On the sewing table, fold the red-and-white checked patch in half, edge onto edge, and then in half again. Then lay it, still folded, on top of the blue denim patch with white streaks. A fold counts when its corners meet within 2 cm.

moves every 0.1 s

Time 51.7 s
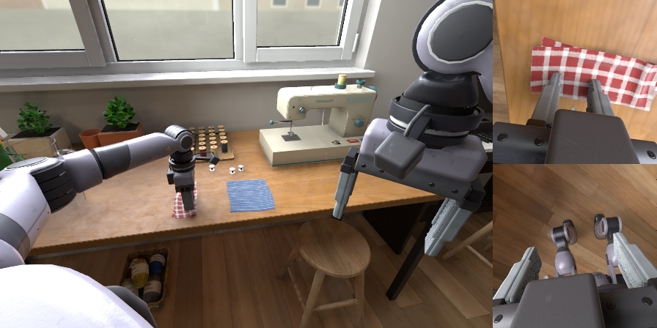C532 R543557303500600500583500444094e587532255 L455618384500600500482500598036e413558326

hold
L498500500
hold
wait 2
L500501500
L500502500
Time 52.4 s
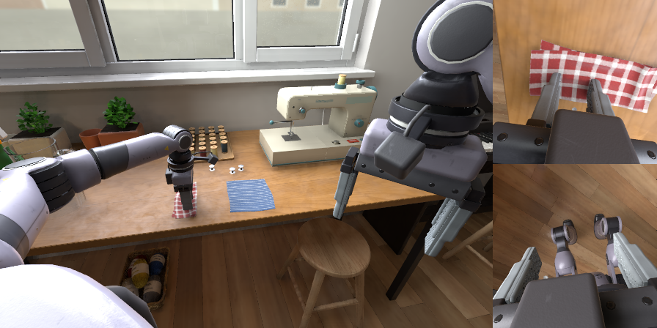C532 R543557303500600500583500444094e587532255 L454618384500600500482500598036e412558326

L500503500
hold
L500502500
L500503500
L500503500
L500500500
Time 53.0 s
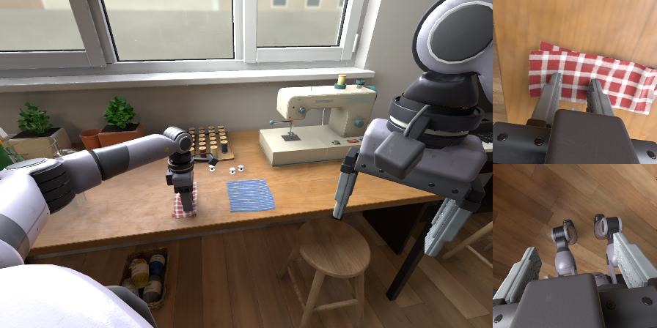C532 R543557303500600500583500444094e587532255 L454619384500600500482500598036e412558326

hold
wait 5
L500501500500499500500
hold
L500501499
hold
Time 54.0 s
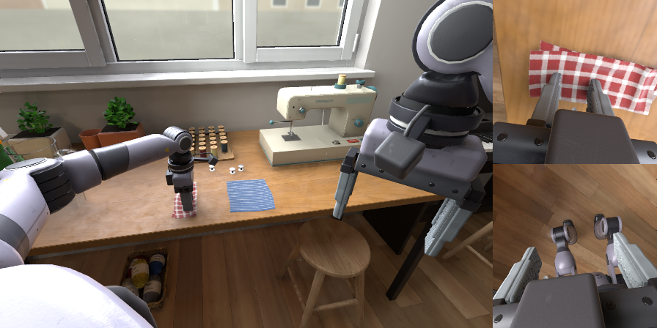C532 R543557303500600500583500444094e587532255 L454619384500600500481500598036e412558325

L501502498
L501502496
L501501495
L501501494
L501501493
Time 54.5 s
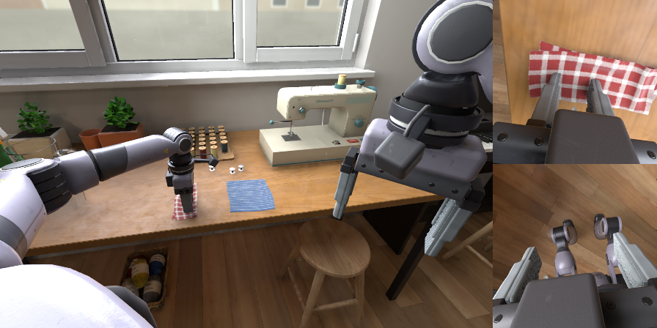C532 R543557303500600500583500444094e587532255 L455619382500600500481500598036e411558325

L501502492
L501502492
L501501491
L501501491
L502501491
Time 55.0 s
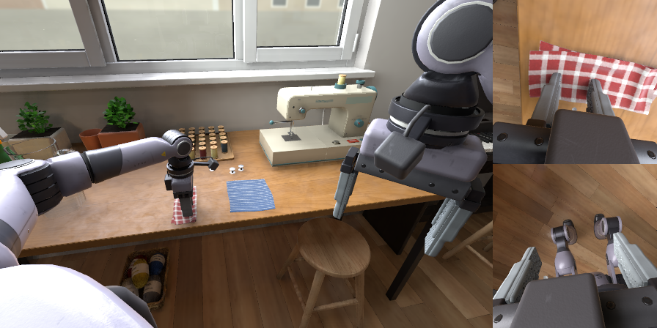C532 R543557303500600500583500444094e587532255 L455619378500600500481500598036e408557323

L502501491
L502501491
L501502491
L501501492
L501501492
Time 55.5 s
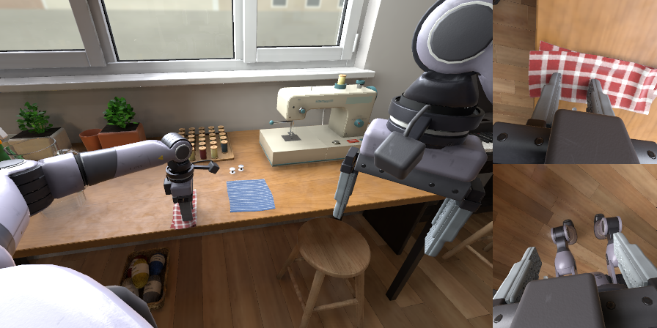C532 R543557303500600500583500444094e587532255 L456619373500600500481500598036e406557322

L502501493
L501501494
L501501495
L500501495
L501501496
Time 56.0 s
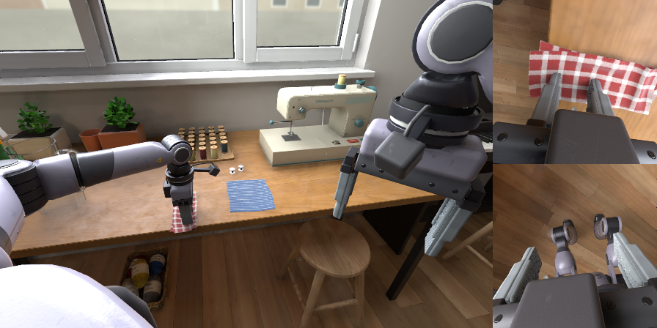C532 R543557303500600500583500444094e587532255 L457619370500600500481500598036e405556321

hold
L500502499
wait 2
L500502499
L501502498
L501502496
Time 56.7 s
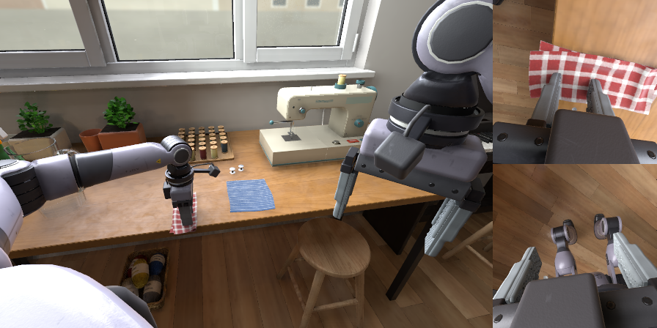C532 R543557303500600500583500444094e587532255 L457619369500600500481500598036e404556321

L501501496
L500502497
L500502498
hold
hold
L500499500
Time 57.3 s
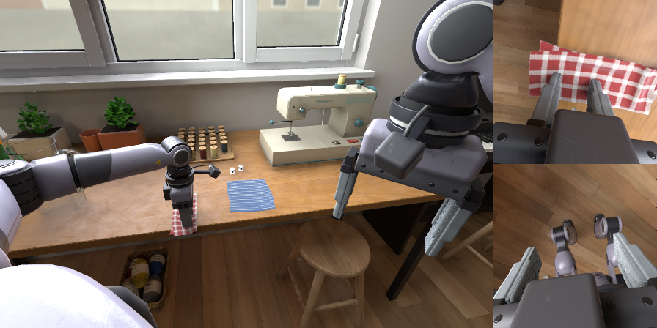C532 R543557303500600500583500444094e587532255 L457619368500600500481500598036e404556321

L499496500
L499491500
L500485500
L501480498
L501478497
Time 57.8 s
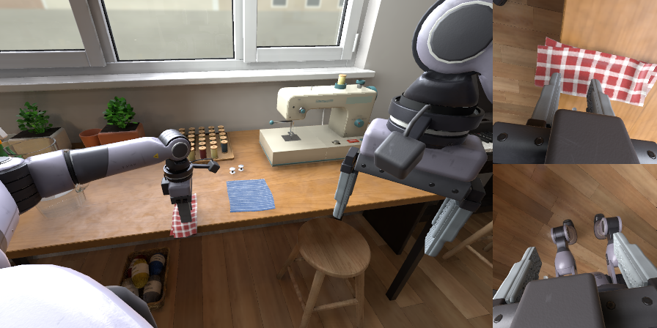C532 R543557303500600500583500444094e587532255 L457614367500600500481500598036e403554320

L501477496
L501479496
L501484496
L500489497
L500494499
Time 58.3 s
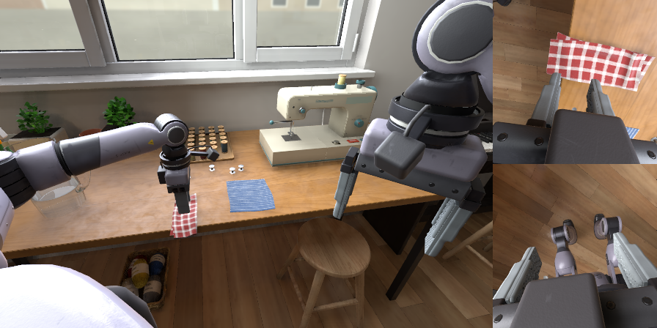C532 R543557303500600500583500444094e587532255 L458604365500600500481500598036e402552320

hold
hold
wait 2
L502501499500500499500
L506503498500500497500
L510505497500499495500
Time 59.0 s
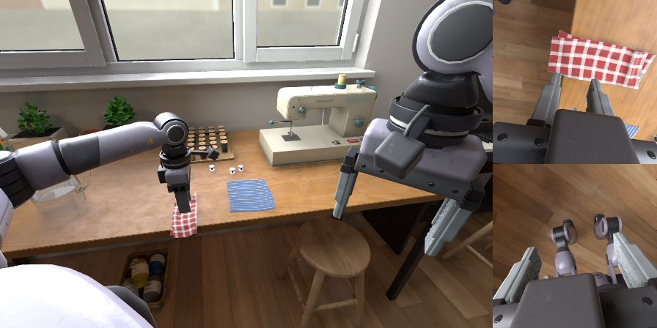C532 R543557303500600500583500444094e587532255 L459604365501600500481501598036e402552320

L514507496500499493500
L518508495500499492500
L522509493500498490500
L527509491499497487500
L530510489498497486500
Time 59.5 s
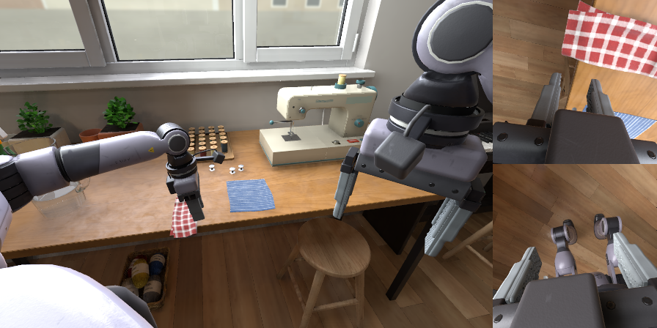C532 R543557303500600500583500444094e587532255 L469608362518598500478504597036e401554319

L533509488497496484500e499501499
L536508486496494482500
L536505484496492481500
L538504482494491480500
L538501482493490479500
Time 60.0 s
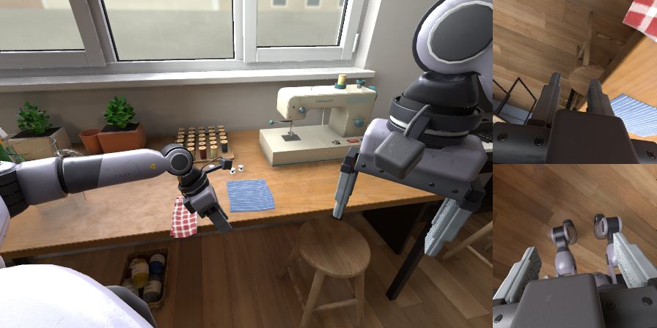C532 R543557303500600500583500444094e587532255 L488612354548588497471519594036e400555318

L538498482492488478500e497503497
L536494483490486477500e496501496
L533491485488484477500e496503496
L529490487487482477500e496504496
L524489491486480477500
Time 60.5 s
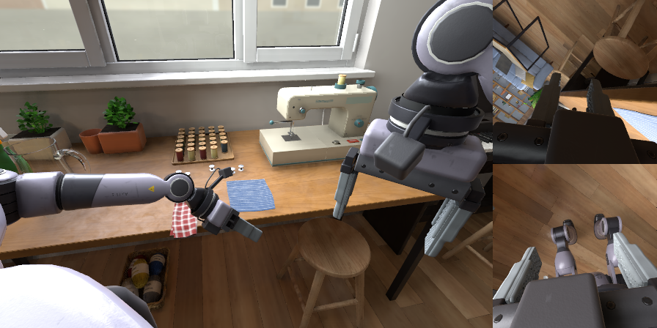C532 R543557303500600500583500444094e587532255 L506609346579561500461550578036e399558316

L519488496485479478500
L514488500485477479500
L509489504486477480500
L503490508487476481500
L497492511488475482500
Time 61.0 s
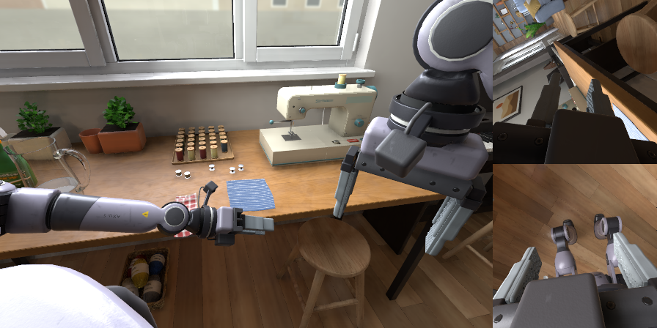C532 R543556303500600500583500444094e587532255 L512603347592531525461581543036e397560314

L491493512490475484500
L486495513491474485500e499503497
L480498514491474486500e499503498
L475501513491474487500e499504497
L470504511492474488500
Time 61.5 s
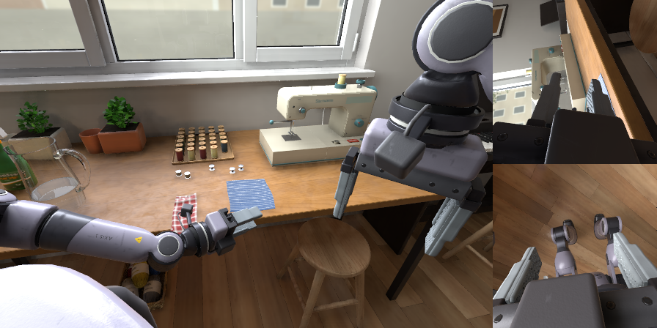C532 R543557303500600500583500444094e587532255 L503601353578515561472595511036e396562312

L467504509493474490500
L464507506493475491500
L462507503493476493500
L462508501494477494500
L461508498495477495500e500503499
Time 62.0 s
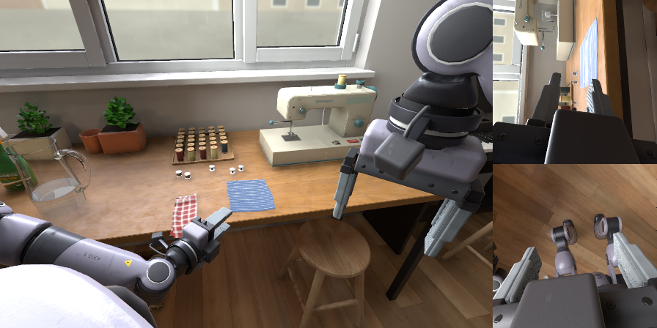C532 R543557303500600500583500444094e587532255 L487605356550515585486599491036e394565309

L462508496496478496500
L464506494497480497500
L466506492497482498500
L468505492498483499500
L472504492499485500500
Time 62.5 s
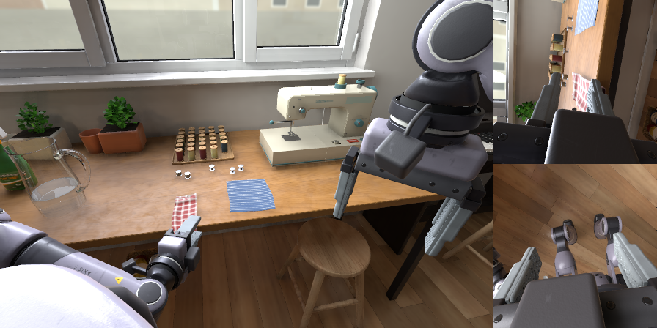C532 R543556303500600500583500444094e587532255 L466608352515519597498598481036e394566308

L475504491499487500500
L479502492499490500500
L483501493499491500500
L487501495499493500500
L491501496500495501500
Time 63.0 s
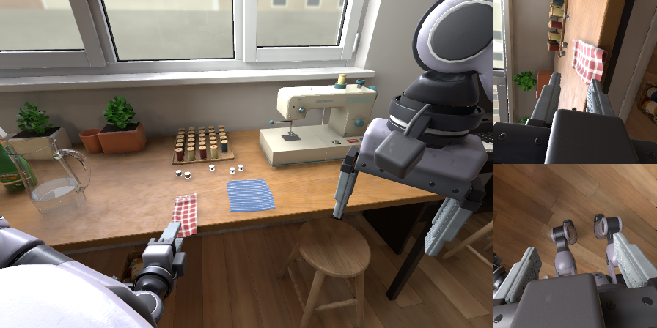C532 R543557303500600500583500444094e587532255 L455610348497521598501598479036e393567307

L495500498
L498500499
Le501497503
hold
hold
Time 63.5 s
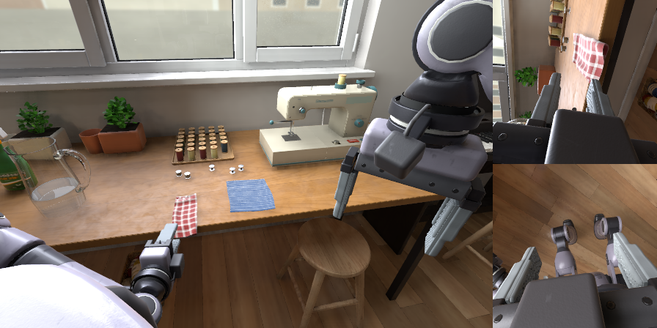C532 R543557303500600500583500444094e587532255 L454610347495520598501598480036e394567307

L500501500500500500497
L500502500
L500504500501500500500
L499505500502500500500
L499507501503500500497
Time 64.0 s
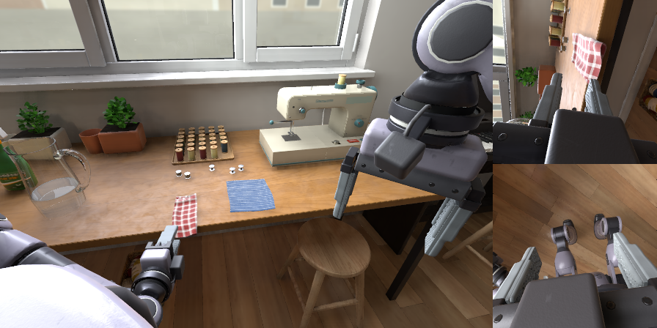C532 R543557303500600500583500444094e587532255 L454611347495519598501598481033e394568307

L499507501504500500500
L499508502504500500497
L498509503504500500500
L498510503504500500497
L497510503504500500500
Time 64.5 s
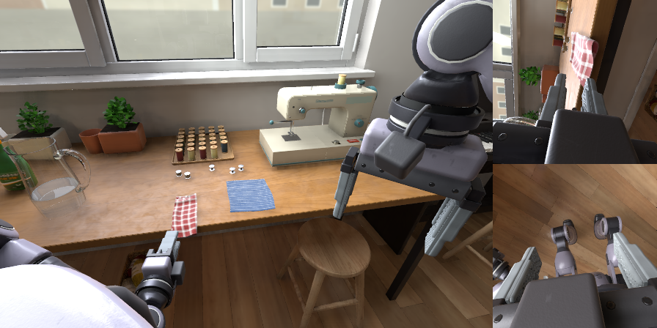C532 R543557303500600500583500444094e587532255 L453616349495512599501599488024e395572306

L497509504505500500500
L498509505505500500500
L498507507504500500500
L498506508503500500500
L498504508502500500503
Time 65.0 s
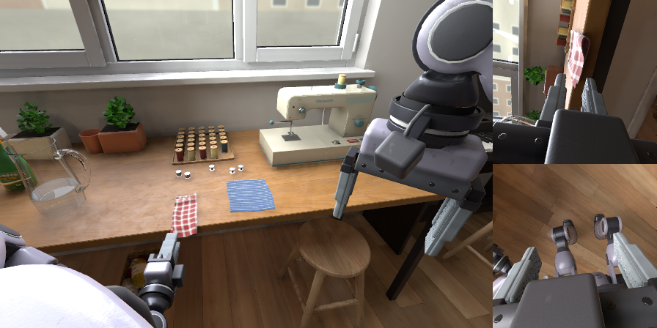C532 R543557303500600500583500444094e587532255 L452620352494504600500600496024e397575306

L499502507
L499500506
L499500506
L499500504499500501503
L500500503499500501497
